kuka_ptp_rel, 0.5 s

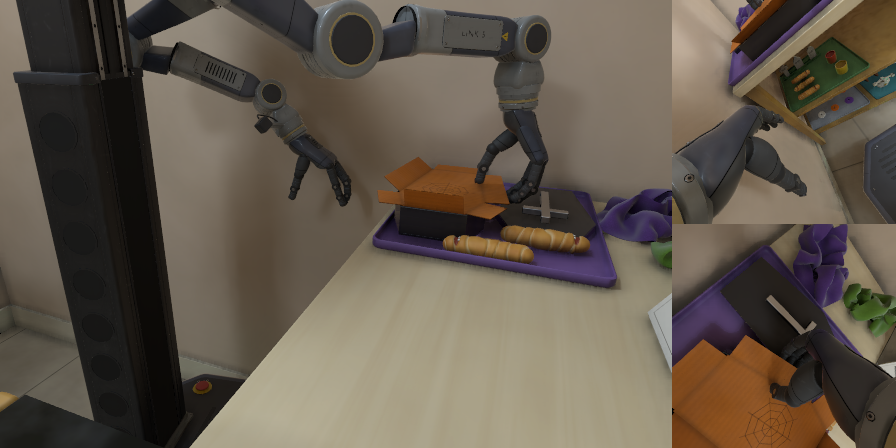R joints -32 66 -4 21 -1 -81 38, 556 117 859, -49 3 -87, 87 -5 -49, 38, tips 16 20 124, 21 73 125, 4 74 125, -12 73 122, -27 75 110. L joints 0 -54 19 119 40 -35 -39, 209 261 762, 0 0 -100, -100 9 0, 96, tips 15 12 123, 21 -106 124, 4 -106 125, -13 -107 122, -28 -104 102. Torso joints 609. Base. Camera 423 -705 1102, -16 91 -38, 98 18 2

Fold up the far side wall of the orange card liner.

R: PTP_REL {A1 -0.18, A2 -1.42, A3 -0.03, A4 2.35, A5 -0.04, A6 -0.95, A7 0.28}
R: GRIP(37.8)
